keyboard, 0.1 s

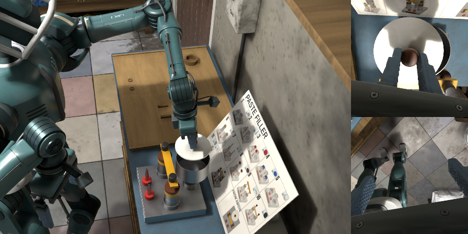R -227 838 567, 0 100 0, -30 0 -95, 110. L 84 1004 902, 21 98 1, 2 1 -100, 24. Base. Camera 1227, 2 71 71, 100 -3 0

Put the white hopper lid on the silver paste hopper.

L> f3 s7 x23
